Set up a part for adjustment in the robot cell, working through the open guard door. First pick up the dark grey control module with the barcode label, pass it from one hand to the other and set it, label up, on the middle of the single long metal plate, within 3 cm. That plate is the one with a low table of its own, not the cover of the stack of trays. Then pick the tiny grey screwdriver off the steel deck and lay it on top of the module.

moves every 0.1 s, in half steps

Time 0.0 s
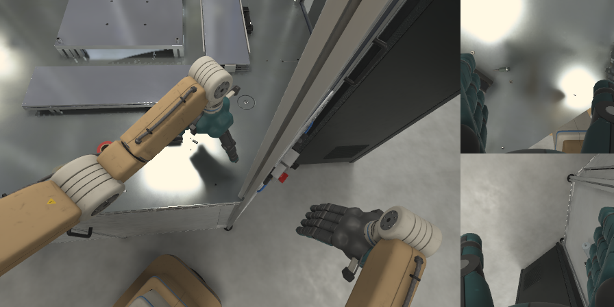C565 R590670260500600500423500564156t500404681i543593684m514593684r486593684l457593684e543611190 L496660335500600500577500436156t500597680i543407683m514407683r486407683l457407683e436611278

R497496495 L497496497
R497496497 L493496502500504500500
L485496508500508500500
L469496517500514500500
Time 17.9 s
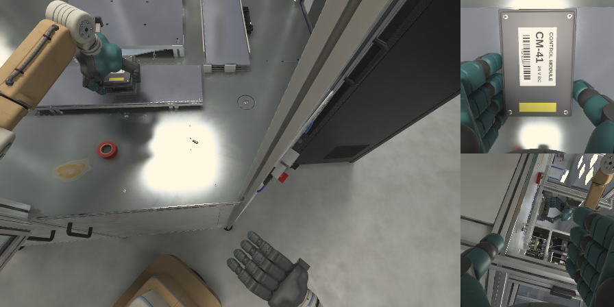C565 R524671253424509565478403487095t500438681i543558684m514558684r486558684l457558684e521644149 L410659392497596527599499512092t500561680i543443684m514443684r486443684l457443684e385600295

L454510499501482503500
L478512495501492503500
L494512494
L500510494
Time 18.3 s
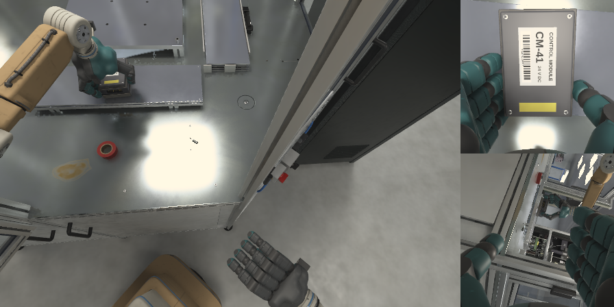C565 R525671253424509564478403487095t500438681i543558684m514558684r486558684l457558684e521644149 L406663392495596526598500518092t500561680i543443684m514443684r486443684l457443684e384601294

L499506496
L500502494
L500502494
hold
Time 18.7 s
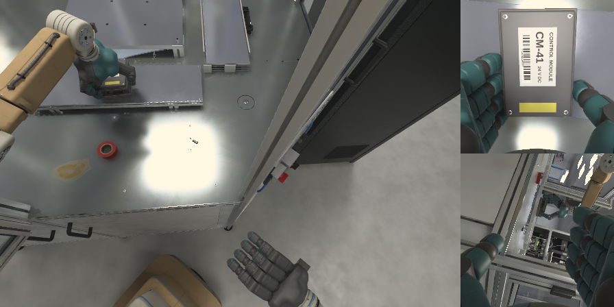C565 R525671253424508564478403487095t500438681i543558684m514558684r486558684l457558684e521644149 L406664392494596527598501518092t500561680i543443684m514443684r486443684l457443684e384602294

hold
hold
L499492496500500500500
hold
hold
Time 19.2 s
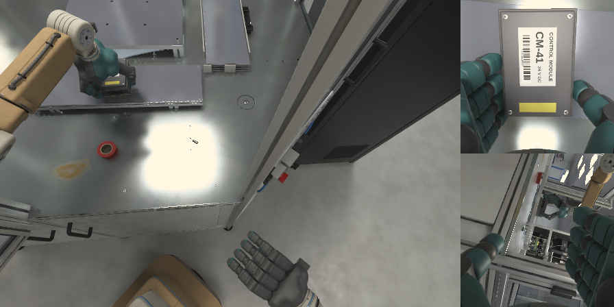C565 R525671253424509564478403487095t500438681i543558684m514558684r486558684l457558684e521644149 L406664392494596527598501518092t500561680i543443684m514443684r486443684l457443684e385602294

L500494494
hold
L500492494
hold
L500492494502500501500
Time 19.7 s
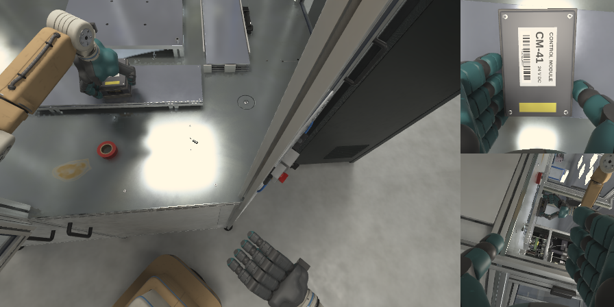C565 R525671253424509564478403487095t500438681i543558684m514558684r486558684l457558684e521644149 L406664392494596528598501518092t500561680i543443684m514443684r486443684l457443684e384602294

hold
L500494494500500500500t500485500i500507500m500507500r500507500l500507500
L499494496t500498500i500501500m500501500r500501500l500501500
Lt500501500i500499500m500499500r500499500l500499500
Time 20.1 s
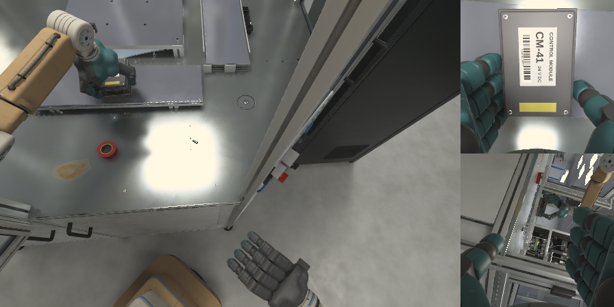C565 R525671253424509564478403487095t500438681i543558684m514558684r486558684l457558684e521644149 L406664392494596528598501518093t500562680i543443684m514443684r486443684l457443684e384602294

Lt500501500i500498500m500498500r500498500l500498500
Lt500501500i500498500m500498500r500498500l500498500
Lt500502500i500497500m500497500r500497500l500497500
Lt500507500i500493500m500493500r500493500l500493500
Lt500514500i500489500m500489500r500489500l500489500
Lt500510500
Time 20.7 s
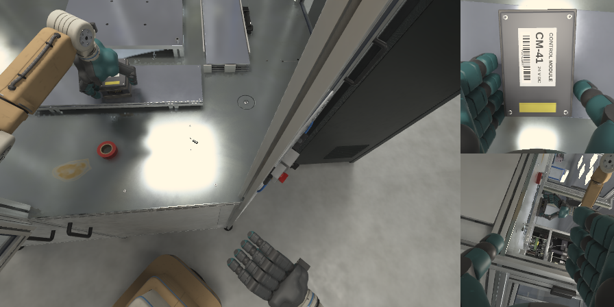C565 R525671253424509564478403487095t500438681i543558684m514558684r486558684l457558684e521644149 L406664392494596528598501518107t500568680i543435684m514435684r486435684l457435684e384602294

hold
Lt500502500
hold
L500496494
L500500494499500497500
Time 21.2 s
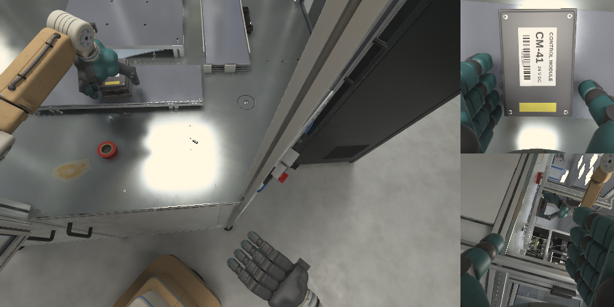C565 R525671253424509564478403487095t500438681i543558684m514558684r486558684l457558684e521644149 L406664392494596528598501518118t500574680i543430684m514430684r486430684l457430684e384602294

L499498496
L499484496
L500466494
L502450494500502500500
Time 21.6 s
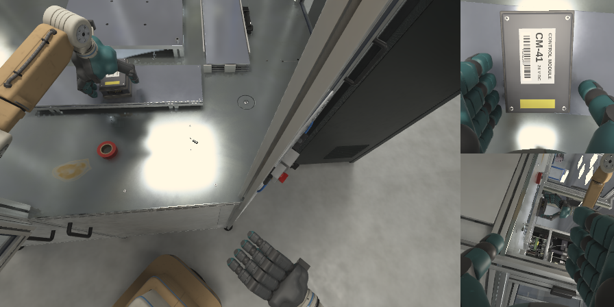C565 R525671253424508564478403487095t500438681i543558684m514558684r486558684l457558684e521644149 L406660392495596527598500518118t500574680i543430684m514430684r486430684l457430684e384601294

L509442492497508501500
L522442486494518504500
L535454476492530510500
L551468466489542513500
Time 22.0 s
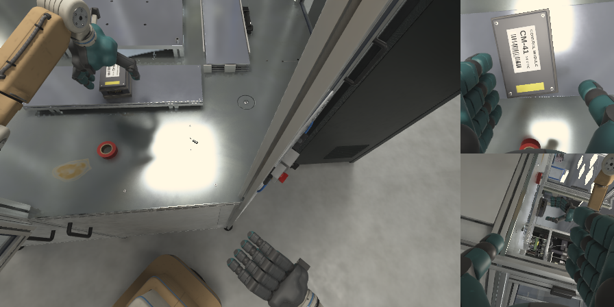C565 R525671253424508564478403487095t500438681i543558684m514558684r486558684l457558684e521644149 L412650389494597524600506500118t500574680i543430684m514430684r486430684l457430684e384598296

L564484460487554515500
L570498456485560514500
L575508453485562512500
L577514452486564510500
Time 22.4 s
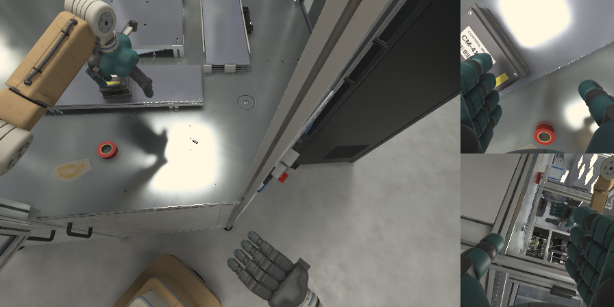C565 R525671253424509564478403487095t500438681i543558684m514558684r486558684l457558684e521644149 L428651380493598517588514455118t500574680i543430684m514430684r486430684l457430684e393600296

L576518449487564506500
L575520451488564504500
L573524453488564504500
L573524453491566503500
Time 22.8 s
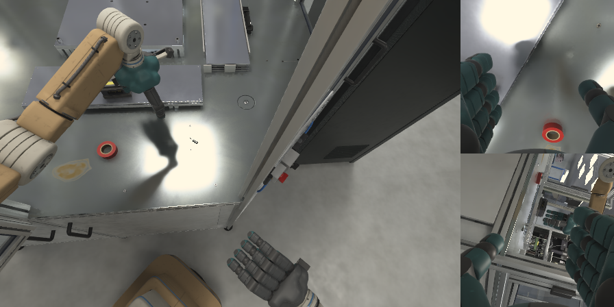C565 R525671253424509565478403487095t500438681i543558684m514558684r486558684l457558684e521644149 L444657370496599511555511417118t500574680i543430684m514430684r486430684l457430684e403605293

L571524452491566503500
L569524451491564503500
L571522450493564502500
L570522448494566500500
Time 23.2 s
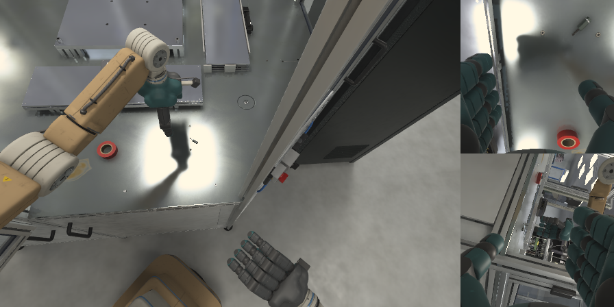C565 R525671253424509564478403487095t500438681i543558684m514558684r486558684l457558684e521644149 L460663360498600506508506400118t500574680i543430684m514430684r486430684l457430684e412609289

L568524447494566500500
L568524447496566501500
L565524450498562499500
L559522456498556499500
